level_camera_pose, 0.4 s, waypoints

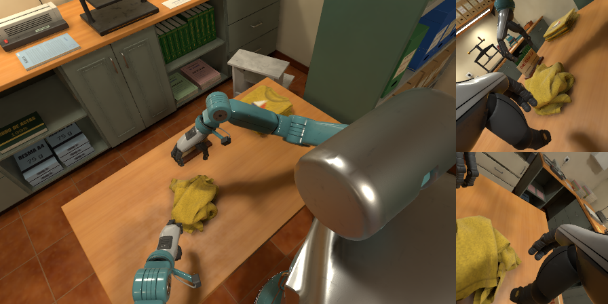R -154 735 533, 0 100 0, -98 0 -22, 63, tips 15 8 124, 21 86 126, 4 87 125. L -184 783 273, -1 97 23, 8 22 -97, 45, tips 15 -17 124, 21 -77 126, 4 -77 125. Base. Camera 880, -4 80 60, 100 5 0
R462684383500600500402500478063t500500500i500500500m500500500 L454696318499597523508522403045t500500500i500500500m500500500 B500500500

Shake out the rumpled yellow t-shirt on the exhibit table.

R454688382500600500404500472064t500499500i500499500m500499500 L455697321495599516537516408044t500499499i500501500m500501501
